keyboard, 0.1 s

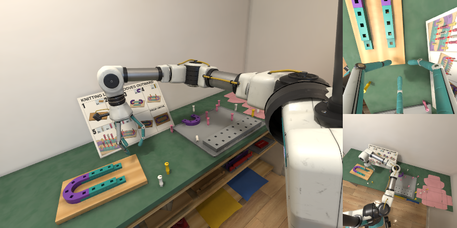R -213 392 531, 1 100 3, 15 -3 99, 55, tips 0 -34 200, 30 17 199, -29 17 199. Base. Camera 1271, -5 44 90, 99 11 0

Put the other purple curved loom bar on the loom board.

> d20 w17 e1
